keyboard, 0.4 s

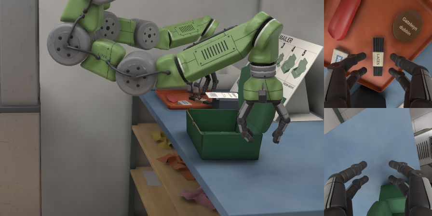R 266 405 1247, 11 99 3, -98 10 16, 45, tips 18 -30 147, 18 31 146, -18 31 146, -18 -30 147. L 176 493 1992, 0 100 0, 72 0 70, 49, tips 18 32 147, 18 -32 146, -18 -33 147, -18 33 147. Base. Camera 531, 1 27 96, 100 -5 0

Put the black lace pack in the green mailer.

R> x1 L> d1 f13 w1
